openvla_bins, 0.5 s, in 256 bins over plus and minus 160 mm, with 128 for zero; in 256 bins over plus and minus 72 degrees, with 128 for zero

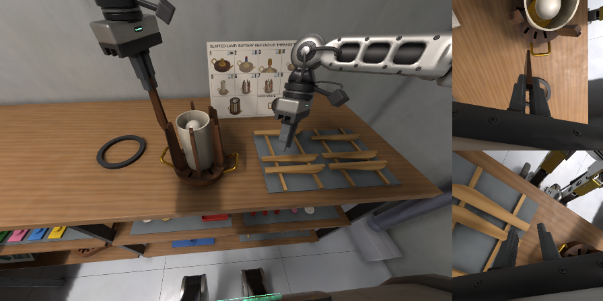R 159 -16 412, -7 89 44, -66 29 -69, 31. L -185 -162 369, 0 66 75, -40 68 -61, 7. Base. Head -5 48. Camera 427, 0 -67 -74

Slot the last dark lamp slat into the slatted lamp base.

123 135 131 144 105 107 71 161 157 128 128 126 126 1 128 128 128 128 128
